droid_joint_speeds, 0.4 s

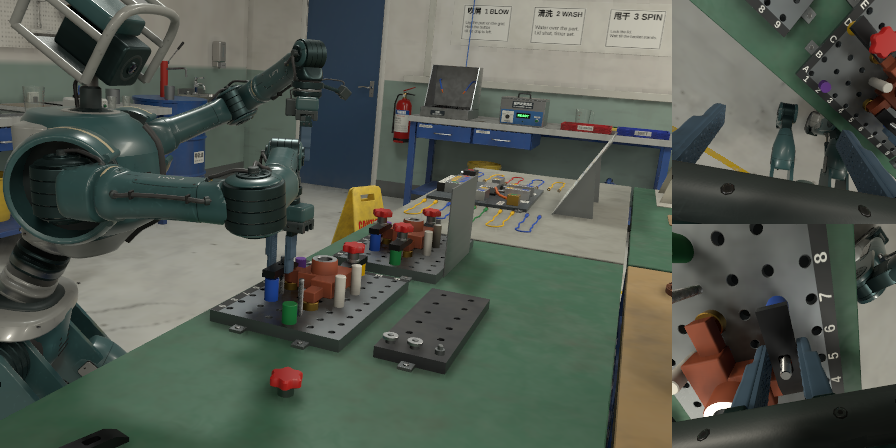R joints 92 23 -85 109 -86 95 24, 383 -37 82, 1 0 -100, -88 47 0, 26. L joints 112 46 -78 97 -70 115 -124, 425 225 263, 0 0 -100, 0 -100 0, 110. Torso joints 274. Base. Camera 376 -1268 467, 8 97 -24, 100 -7 7

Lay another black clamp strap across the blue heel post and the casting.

[-0.02, 0.00, -0.02, -0.01, -0.03, -0.02, -0.01, 1.00, 0.00, 0.00, 0.00, 0.00, 0.00, 0.00, 0.00, 0.00, 0.000, 0.000, 0.000, 0.000]
